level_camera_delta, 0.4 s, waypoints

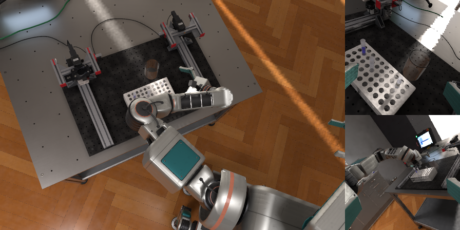R 757 950 204, -96 7 27, 27 39 88, 144. L 144 1120 468, -69 57 44, 50 -6 86, 144. Camera 1300, 13 95 27, 99 -13 0

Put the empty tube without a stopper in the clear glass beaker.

R500500500500500500500 L511513498493504504500
